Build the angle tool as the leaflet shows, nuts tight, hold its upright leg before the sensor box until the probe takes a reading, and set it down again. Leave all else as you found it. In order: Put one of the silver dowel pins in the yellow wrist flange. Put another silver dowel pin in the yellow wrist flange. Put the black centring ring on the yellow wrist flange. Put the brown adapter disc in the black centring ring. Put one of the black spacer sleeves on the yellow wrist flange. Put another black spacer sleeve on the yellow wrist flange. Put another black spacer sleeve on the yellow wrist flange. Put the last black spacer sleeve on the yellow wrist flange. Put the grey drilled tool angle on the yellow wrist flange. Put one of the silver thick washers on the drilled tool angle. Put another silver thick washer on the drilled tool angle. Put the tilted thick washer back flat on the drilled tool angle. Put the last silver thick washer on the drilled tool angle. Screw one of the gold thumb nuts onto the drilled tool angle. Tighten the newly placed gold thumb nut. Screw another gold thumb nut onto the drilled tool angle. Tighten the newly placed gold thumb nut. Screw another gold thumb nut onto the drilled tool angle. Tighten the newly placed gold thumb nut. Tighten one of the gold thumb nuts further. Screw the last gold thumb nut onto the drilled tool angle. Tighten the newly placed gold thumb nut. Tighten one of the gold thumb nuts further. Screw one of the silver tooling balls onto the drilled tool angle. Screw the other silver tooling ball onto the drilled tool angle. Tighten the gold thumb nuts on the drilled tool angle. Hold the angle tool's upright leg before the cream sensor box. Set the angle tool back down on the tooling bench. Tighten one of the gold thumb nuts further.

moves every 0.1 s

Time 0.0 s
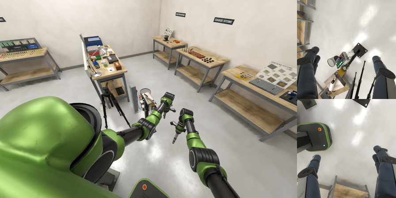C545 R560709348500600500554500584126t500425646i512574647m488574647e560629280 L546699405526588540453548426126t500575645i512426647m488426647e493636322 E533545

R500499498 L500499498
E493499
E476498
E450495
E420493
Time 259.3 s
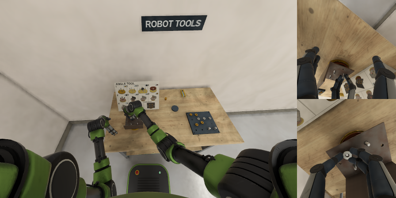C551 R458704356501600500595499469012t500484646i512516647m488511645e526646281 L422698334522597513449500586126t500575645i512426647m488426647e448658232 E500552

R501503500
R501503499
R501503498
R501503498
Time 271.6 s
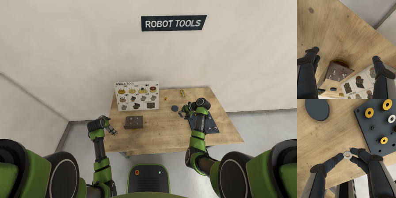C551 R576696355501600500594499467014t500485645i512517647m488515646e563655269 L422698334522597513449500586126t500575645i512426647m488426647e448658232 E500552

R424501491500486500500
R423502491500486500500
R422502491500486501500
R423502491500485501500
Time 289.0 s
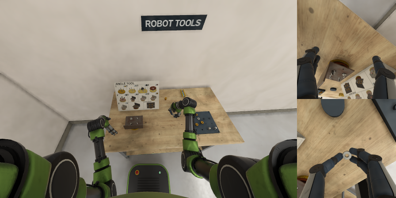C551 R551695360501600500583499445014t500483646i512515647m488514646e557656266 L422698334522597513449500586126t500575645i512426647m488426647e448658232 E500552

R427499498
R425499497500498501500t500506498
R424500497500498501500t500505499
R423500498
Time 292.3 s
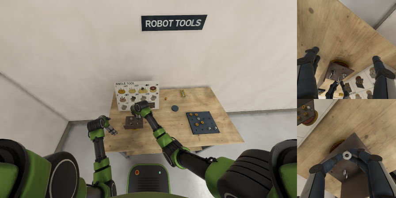C551 R473701358500600500585499447015t500483645i512515647m488514646e534651276 L422698334522597513449500586126t500575645i512426647m488426647e448658232 E500552

R500502498
R500503497
hold
R500502498
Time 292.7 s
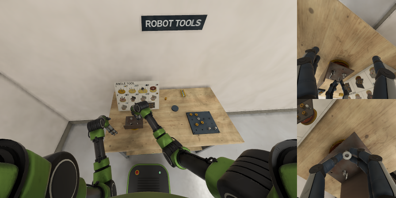C551 R473702357500600499585499447015t500483645i512515647m488514646e534651275 L422698334522597513449500586126t500575645i512426647m488426647e448658232 E500552

hold
hold
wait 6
R500500498
hold
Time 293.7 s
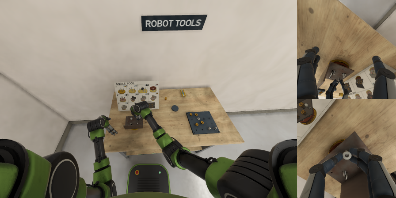C551 R472702357500600500585499447015t500483645i512515647m488514646e534651275 L422698334522597513449500586126t500575645i512426647m488426647e448658232 E500552

hold
hold
hold
hold
hold
hold
R501499500
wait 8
R500499500
R499499500
R499500499
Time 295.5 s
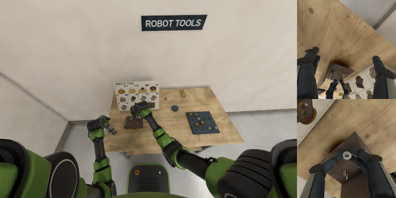C551 R472703357500600500585499447015t500483645i512515647m488514646e534651276 L422698334522597513449500586126t500575645i512426647m488426647e448658232 E500552

R499501499
R500502499
R501502499
hold
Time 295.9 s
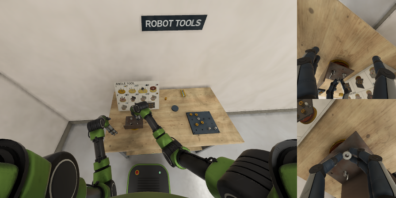C551 R472703357500600500585499447015t500483645i512515647m488514646e533650276 L422698334522597513449500586126t500575645i512426647m488426647e448658232 E500552

R501501499
hold
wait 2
R501500499
Rt500506498i500493497
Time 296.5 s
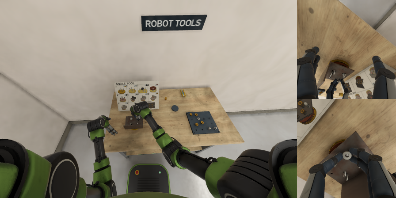C551 R472703357500600500585499447014t500483645i512515647m488514646e533651276 L422698334522597514449500586126t500575645i512426647m488426647e448658232 E500552

R501501499i500492497
R501502498t500507498m500497499
R501503498
R501504498
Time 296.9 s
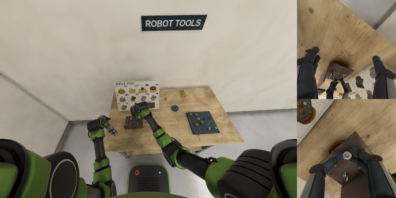C551 R472704357500600500585499447014t500483645i512515647m488514646e534651275 L422698334522597514449500586126t500575645i512426647m488426647e448658232 E500552

hold
R501502499
hold
hold
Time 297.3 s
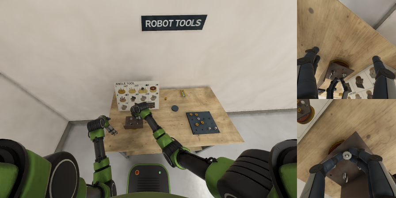C551 R472705357500600500585499447014t500483645i512515647m488514646e534651275 L422698334522597514449500586126t500575645i512426647m488426647e448658232 E500552

hold
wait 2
Rt500503499i500496499m500499500
Rt500499500i500499500m500499500
Rt500498500i500501500m500502500
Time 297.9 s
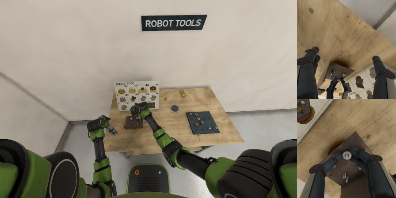C551 R472705357500600500585499447016t500482646i512516647m488515646e534651275 L422698334522597513449500586126t500575645i512426647m488426647e448658232 E500552

Rt500497500i500503500m500503500
Rt500496500i500504500m500504500
Rt500495500i500506500m500505500
Rt500495500i500506500m500505500
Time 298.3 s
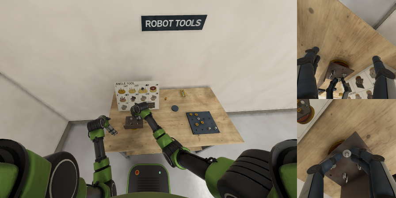C551 R472705357500600500585499447024t500478645i512520647m488519646e534651275 L422698334522597514449500586126t500575645i512426647m488426647e448658232 E500552

Rt500495500i500505500
Ri500504500
hold
Rt500500501i500501500
R500499499t500504499i500496499m500497499
R500498499t500509497i500492498m500493498
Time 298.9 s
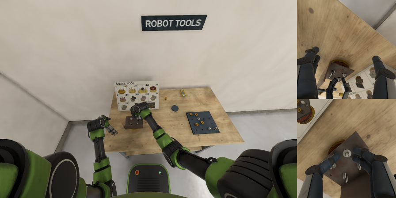C551 R472705357500600500585499447027t500477645i512522646m488520646e534651275 L422698334522597514449500586126t500575645i512426647m488426647e448658232 E500552

Rt500514495i500488497m500489497
Rt500498501i500502501m500503501
Ri500505502
hold
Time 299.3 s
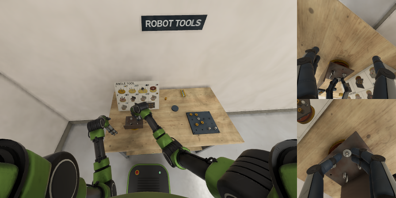C551 R472705357500600500585499447024t500479645i512520646m488520646e534651275 L422698334522597513449500586126t500575645i512426647m488426647e448658232 E500552

hold
R501493500500497500500t500497500i500503500m500503500
R500486499500494500500
R499480499500487500500t500498500
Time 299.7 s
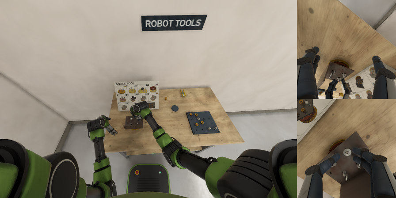C551 R472702357500600500587499450031t500476645i512523647m488523646e534650276 L422698334522597513449500586126t500575645i512426647m488426647e448658232 E500552

R498479497499481500500
R496482493498477501500
R494487489498475501500
R493493486498475501500
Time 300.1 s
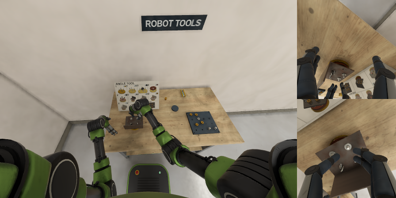C551 R470697355500600498596499472032t500475645i512524647m488524646e533649278 L422698334522597513449500586126t500575645i512426647m488426647e448658232 E500552

R492496485498475500500
R492498484497475500500
R491499483497474500500
R491500483497474500500
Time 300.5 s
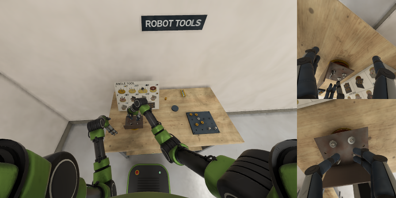C551 R468697350501600496600499500032t500475645i512524647m488524646e531648280 L422698334522597514449500586126t500575645i512426647m488426647e448658232 E500552

R491500483498474501500
R491500482498475501500
R491501481498476501500
R490502481498481500500
